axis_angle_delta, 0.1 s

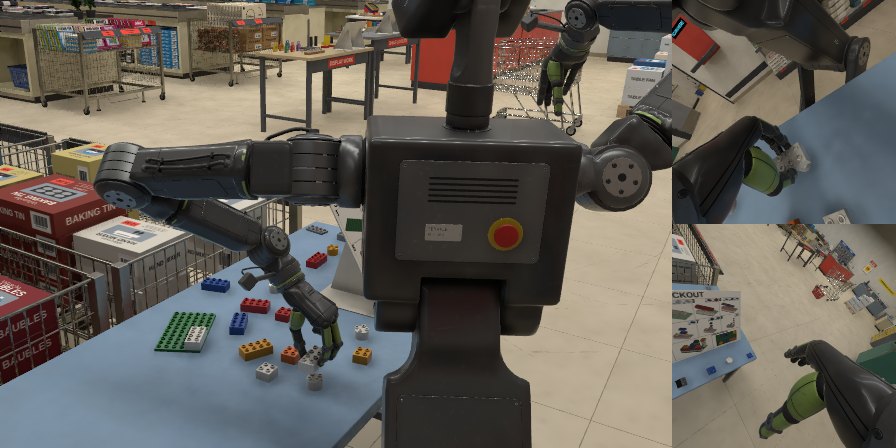R 480 -249 494, 0 0 -100, 100 0 0, 96, tips 15 -12 123, 21 106 124, 4 106 125, -13 107 122, -28 104 102. L 177 222 66, 0 0 -100, 42 91 0, 25, tips 15 -26 124, 23 -67 126, 5 -67 126, -10 -40 60, -21 -39 55. Base. Camera -939 169 748, 94 1 -35, 2 -100 2

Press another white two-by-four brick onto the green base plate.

right position: 0.0 0.1 0.0
left position: 4.1 5.3 0.4; rotation: 0.06 0.10 0.99 4.5; gripper: 1.1; thumb: 0.3 -3.4 -1.4; index: -0.2 1.9 -0.6; middle: 0.0 1.8 -0.7; ring: 0.0 -0.1 -0.3; little: 0.0 -0.1 -0.2
base: 0.0 0.0 0.0
